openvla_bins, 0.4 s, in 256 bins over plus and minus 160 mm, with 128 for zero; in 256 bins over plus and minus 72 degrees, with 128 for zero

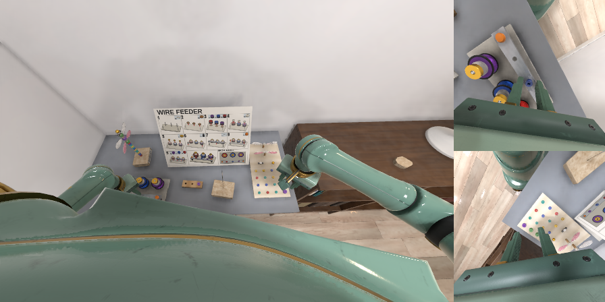R 218 113 548, 0 52 86, -80 -51 31, 36. L -397 192 649, 0 51 86, -70 61 -36, 25. Base. Head 12 59. Camera 720, 0 -52 -86

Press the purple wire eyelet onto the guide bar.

128 128 128 128 128 128 81 156 113 116 127 129 130 73 128 128 128 128 128
